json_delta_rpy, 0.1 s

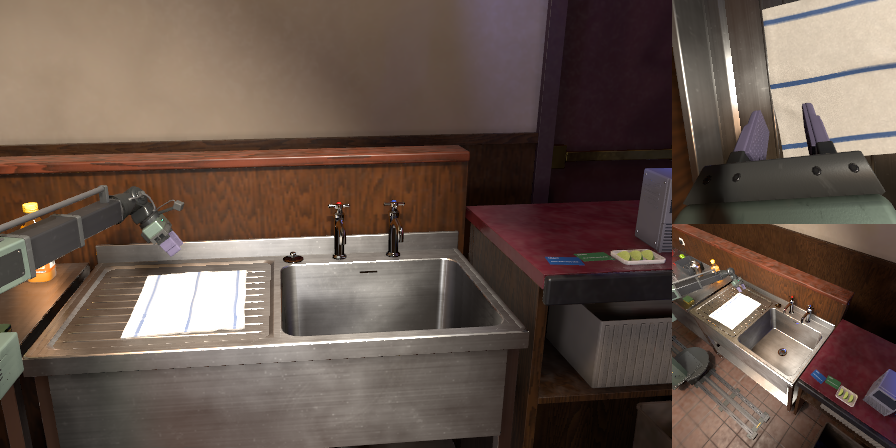R 741 -334 378, 2 -58 -81, -100 -5 1, 44. Base. Camera -963 -677 966, 95 -8 -30, -9 -100 -1

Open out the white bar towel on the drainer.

{"arm": {"position": {"x": -0.1, "y": 0.1, "z": -4.4}}}
